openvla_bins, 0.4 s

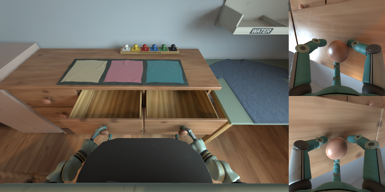R 228 217 676, -45 -49 74, -80 -14 -58, 56, tips 0 -35 145, 33 19 146, -31 17 146. L -238 216 673, 45 -50 74, -80 14 58, 58, tips 0 38 146, 33 -18 146, -30 -18 146. Base. Head 0 50. Camera 1389, 0 -64 -77

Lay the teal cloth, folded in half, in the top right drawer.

129 134 121 128 128 128 143 128 120 128 134 132 128 121 132 129 127 135 121 128 128 128 143 128 136 128 135 123 128 121 124 129 128 128 128 128 128
